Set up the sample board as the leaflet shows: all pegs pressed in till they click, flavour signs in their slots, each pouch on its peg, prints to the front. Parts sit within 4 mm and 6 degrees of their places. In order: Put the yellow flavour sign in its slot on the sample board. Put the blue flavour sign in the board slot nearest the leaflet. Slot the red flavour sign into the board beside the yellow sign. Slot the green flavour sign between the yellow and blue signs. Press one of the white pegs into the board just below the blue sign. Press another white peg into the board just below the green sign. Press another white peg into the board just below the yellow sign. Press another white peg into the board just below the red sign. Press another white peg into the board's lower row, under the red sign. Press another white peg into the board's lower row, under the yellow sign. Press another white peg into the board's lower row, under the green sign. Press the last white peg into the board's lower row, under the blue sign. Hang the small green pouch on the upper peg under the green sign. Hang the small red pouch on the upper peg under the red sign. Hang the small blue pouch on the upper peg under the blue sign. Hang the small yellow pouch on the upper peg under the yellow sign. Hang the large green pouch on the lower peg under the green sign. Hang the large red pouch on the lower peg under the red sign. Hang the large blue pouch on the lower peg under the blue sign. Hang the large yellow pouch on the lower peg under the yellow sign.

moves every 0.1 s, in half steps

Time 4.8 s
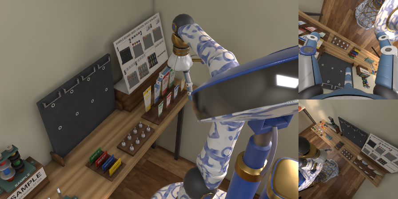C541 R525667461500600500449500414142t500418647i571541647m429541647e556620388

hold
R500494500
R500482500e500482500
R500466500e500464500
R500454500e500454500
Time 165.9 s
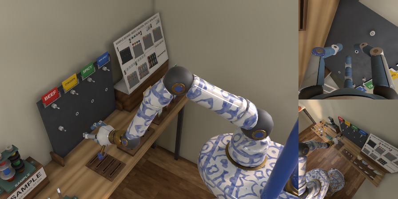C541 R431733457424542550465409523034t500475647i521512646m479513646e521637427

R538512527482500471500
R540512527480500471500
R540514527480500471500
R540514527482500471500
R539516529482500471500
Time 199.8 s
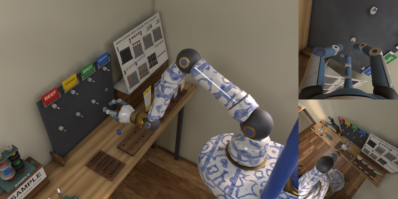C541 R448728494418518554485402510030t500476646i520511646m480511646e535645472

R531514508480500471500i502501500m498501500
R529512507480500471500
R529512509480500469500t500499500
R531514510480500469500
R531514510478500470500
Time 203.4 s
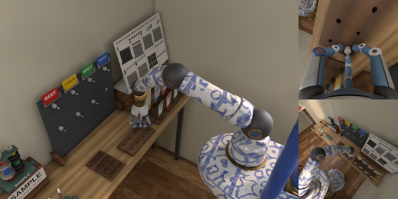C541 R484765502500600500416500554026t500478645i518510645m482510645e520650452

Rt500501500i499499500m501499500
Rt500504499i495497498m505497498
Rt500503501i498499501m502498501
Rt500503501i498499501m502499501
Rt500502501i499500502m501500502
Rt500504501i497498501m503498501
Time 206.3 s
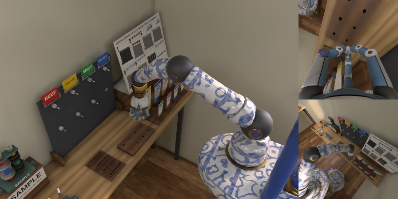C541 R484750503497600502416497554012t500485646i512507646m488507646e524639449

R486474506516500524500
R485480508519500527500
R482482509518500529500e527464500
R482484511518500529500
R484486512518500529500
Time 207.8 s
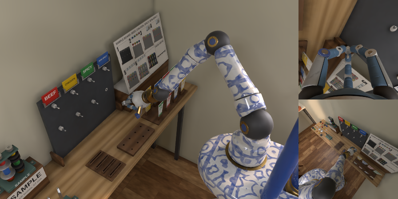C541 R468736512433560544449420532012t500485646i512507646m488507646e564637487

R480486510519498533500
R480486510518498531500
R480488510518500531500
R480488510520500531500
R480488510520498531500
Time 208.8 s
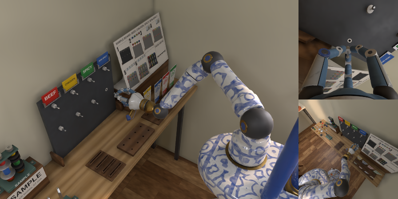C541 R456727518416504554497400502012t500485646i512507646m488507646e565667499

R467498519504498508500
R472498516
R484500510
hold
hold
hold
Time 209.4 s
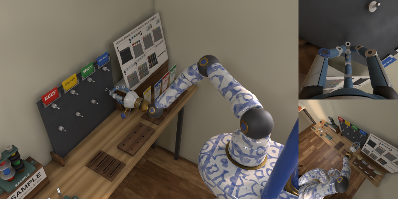C541 R450726522416500554500400500012t500485646i512507646m488507646e561670498

R497500503
R492500506i488491492m513494493
R492500506
R492500504
R492498504
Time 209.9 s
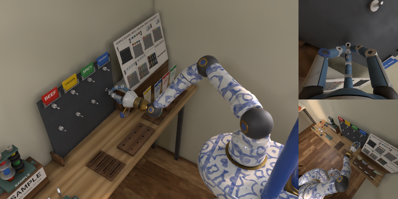C541 R449726523415500553500400500012t500485646i512507646m488507646e560670498

R492498506
R492500506
R492500504499500497500
R492500504
R492500506
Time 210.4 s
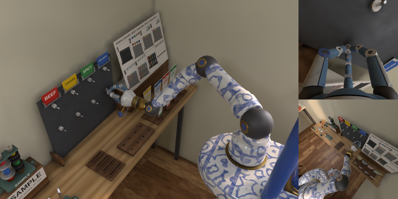C541 R447726524415501553499400501012t500485646i512507646m488507646e559670497

R492500506
R492500506
R492500506
R492500506
R492500504
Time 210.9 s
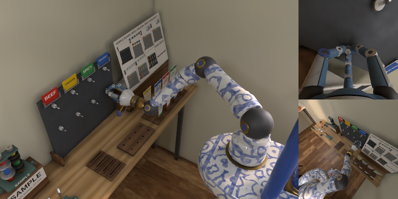C541 R445726525415501553499400501012t500485646i512507646m489507646e558671497

R500500500
hold
hold
Ri488491493m512493494
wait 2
Rt500512494i486491492m513492492
R497500501t500514493i484490490m515491490
R495500503i484489490
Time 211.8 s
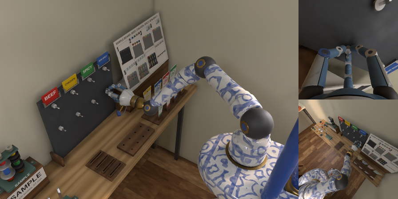C541 R445726525416501553499400501011t500485646i512507646m489507646e558671497

R495500503
R494500505m515491491
R492500506
R492500506
R489500507
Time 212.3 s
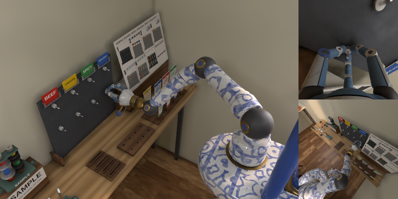C541 R444726526415501553499400501011t500486646i512507646m489507645e557671497

R489500507
R489500509
R489500509
R489500507
R487500507
hold
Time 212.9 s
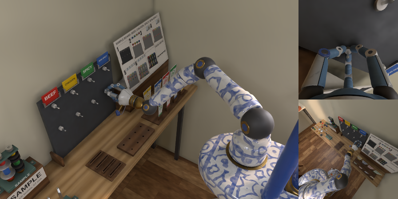C541 R443726526416501554499400501011t500486646i512507646m489507645e557672497

hold
R492500506
R497500503
R499500502
R501500498
R503500499
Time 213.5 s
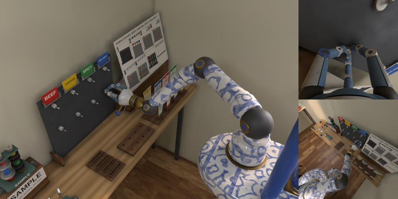C541 R444726526416501554499400501011t500486646i512507646m489507646e557671497

R503500497
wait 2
R503498499t500507497i491495496m508495496
Rt500500499i499500500m501500500
Rt500499500i501500500m499500500
Rt500499500i501501500m499501500
R505498497t500499499i502501499m498501499
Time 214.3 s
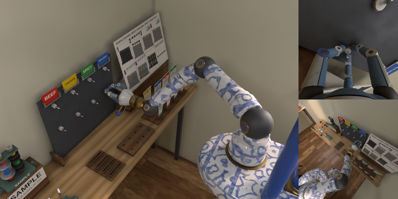C541 R444726526415501553499400501016t500483647i514508647m487508646e557671497

R510498495t500498499i502501499m498501499
R516500488t500495500i504502500m495503500
R522500484t500496500
R527500481i503502501
R529498482
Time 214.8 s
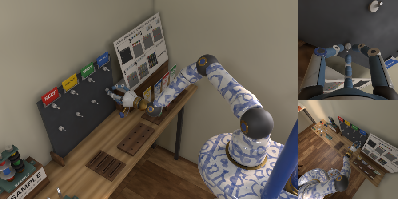C541 R449726523415501553499400501025t500478646i517510646m482510646e560669498

R528498484
R521500486
R513500492
hold
hold
hold
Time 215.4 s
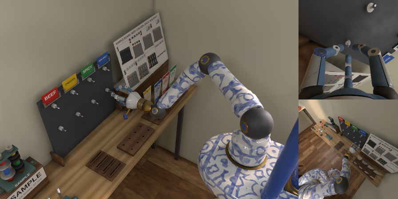C541 R453726520416501553499400501026t500478646i518510647m482511646e562667498

R508498496497500503500e511508506
R516496490491500508500
R529494482486500510500
R539494477481500513500
R547492471476500517500
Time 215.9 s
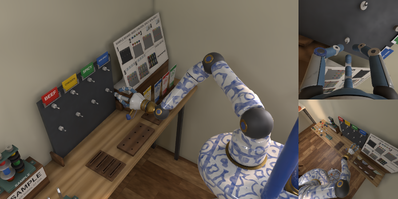C541 R459725516416501554506401510026t500478646i518510647m482511646e568668500

R552490468473500519500
R554490467473500521500
R554492467473500521500t500499501i502501500m499501501e557518514
R556494469471500520500
R555494471471500520500t500497500i503502500m497501500
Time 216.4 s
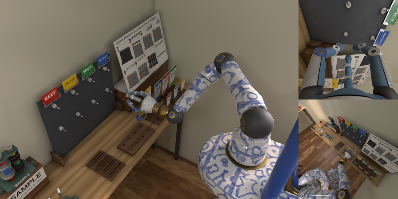C541 R472723509416501554520408533027t500478647i519511647m481511647e582670504

R556500476473500521500m497501500
R555502479473500521500m498501500
R555508484473500521500t500497500i503502500m496502500
R555512486471500520500m498501500e565536500
R554516490471500518500t500495500i504502500m496503500
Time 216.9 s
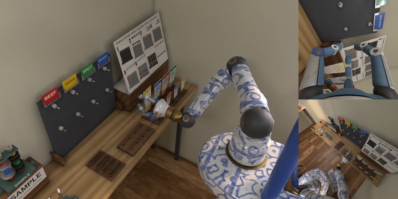C541 R489724503416500554537427558036t500474646i523513647m477513647e597677505

R554518494473500519500t500498500i502501500m498501500
R554518496473500521500t500495500i505503500m495503500
R554520496471500520500t500498500i502501500m498501500
R552522495471498520500t500494500i505503500m495503500
R551522497473500519500t500498500i502501500m498501500
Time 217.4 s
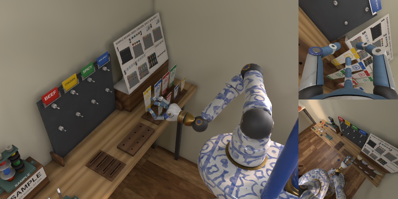C541 R503729502416500554547453574046t500468647i527516647m473516647e614685502

R547524502473500519500t500494500i505503500m495503500
R544530506471500518500t500498500i502501500m498501500
R548540515471500518500t500494500i505503500m495503500
R549550524471500518500t500498500i502501500m498501500
R547558531473498519500t500494500i506503500m494503500
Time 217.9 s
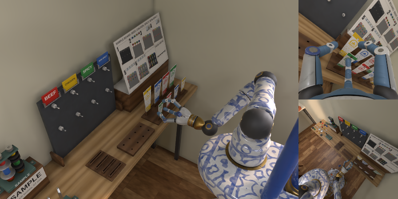C541 R516739505416500554553482583059t500462647i532519647m468519647e629691496

R540562533473500519500t500499500i502501500m498501500
R532558533476500516500t500494500i506503500m494503500
R526550531479500512500t500498500i502501500m498501500
R521538526484500510500t500494500i506503500m494503500
R514526517489500507500
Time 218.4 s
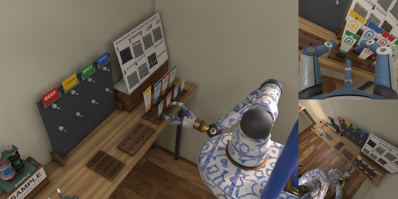C541 R523752512416499554554505584069t500457647i537521647m463521647e635698492

R506512508495500503500t500496500
R503504503
hold
hold
Rt500501500i499500500m501500500
R495498503
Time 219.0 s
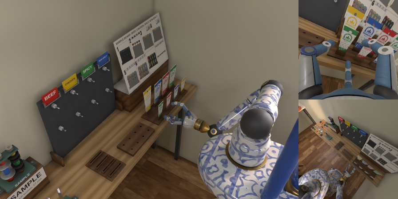C541 R525754514416499554553509584077t500453647i541523647m459523647e635698491

R492496506499500502500
R491496508t500504500i495497499m505497499
R492496506t500501500i499500500m501500500
R490496505t500504499i495497499m505497499
R490496505501500503500t500501500i501500500m499500500
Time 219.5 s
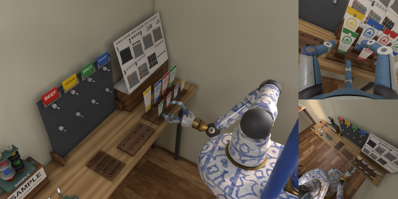C541 R522753516416499554553510584069t500457646i537521646m463521646e634699492

R492496506
R492496506499502502500i501501500m499501500
R492496506499502502500
R492496506
R491498508
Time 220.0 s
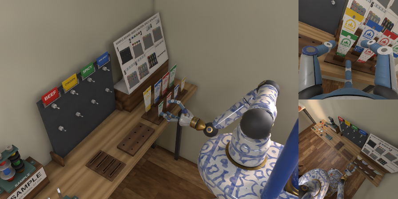C541 R520752517416497554554511584071t500457647i538522646m462522646e632700493

R491498508
R490498505499500502500
R492498506
R492498506
R492500506
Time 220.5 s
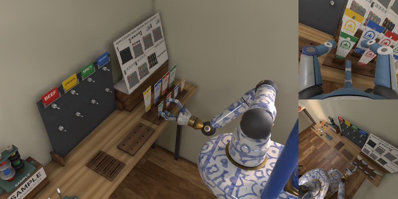C541 R518752519416496554554511584070t500457647i538522646m462522646e631700494

R490500505
R490500505e496506499
R490500505
R492500506
R492500506
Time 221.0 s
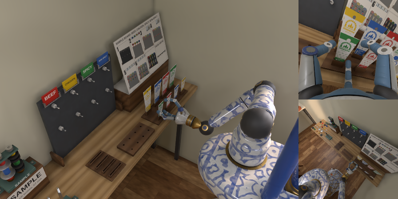C541 R515752520416496554554511584070t500457647i538522646m462522646e629701494

R492498506
hold
hold
hold
R498500499t500501500i499499500m501499500
Rt500505499i494496499m506496499
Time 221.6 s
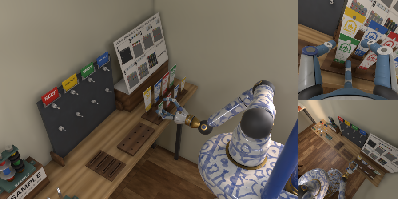C541 R514752521416496554554511584070t500457647i537522646m463522646e628701494

Rt500502500i498499500m502499500
Rt500505500i496498500m504498500
Rt500504501i496498501m504498501
hold
Rt500505500i496498500m504498500
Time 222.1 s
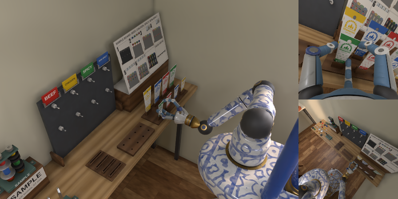C541 R514752521416496554554511584058t500463647i532519647m468519647e628701494

Rt500503500i496497500m505497500
Rt500500499i495497500
Rm500499500
Ri495497500
Rt500503500i498498499m503498499
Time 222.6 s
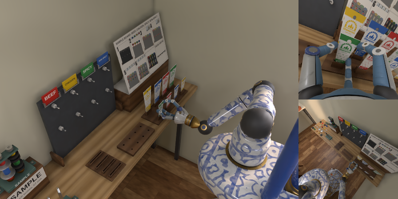C541 R514752521416496554554511584051t500463646i526516647m471517647e628701494

Rt500507499i495496498m508495498
Ri495496498
R500498500t500507498i494496497
R500496500t500507498i495495498
R501494498i496495498m502497499
